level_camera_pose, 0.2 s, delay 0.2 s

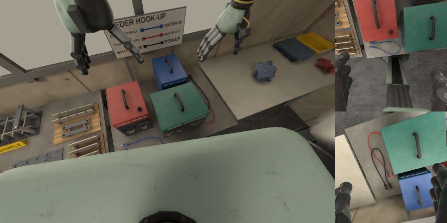R 204 295 408, 0 100 0, -99 0 -15, 126, tips 0 -75 145, 23 74 147, 0 74 147, -23 74 147. L -153 214 262, 0 100 0, 99 0 15, 126, tips 0 76 145, 23 -74 147, 0 -74 147, -23 -74 147. Base. Camera 844, 0 90 44, 100 0 0
R551574352500600500401500485126t500500500i500500500m500500500r500500500 L462554315500600500599500515126t500500500i500500500m500500500r500500500 B500500500

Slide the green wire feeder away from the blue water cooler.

R550573352500600500401500485126 L461554315500600500599500515126 B518457500
